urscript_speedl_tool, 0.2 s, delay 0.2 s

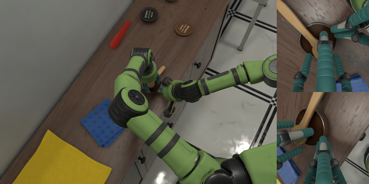R 18 1100 502, -45 80 39, 87 30 39, 2. L -24 1075 523, 10 99 3, 67 -5 -74, 53. Camera 1132, -6 91 41, 100 7 0

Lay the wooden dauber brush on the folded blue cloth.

speedl(in_tool([0.000, 0.000, 0.000, 0.00, 0.00, 0.00]), a=5) # right
rq_move(255) # right
speedl(in_tool([0.000, 0.000, 0.000, 0.00, 0.00, 0.00]), a=5) # left
rq_move(123) # left
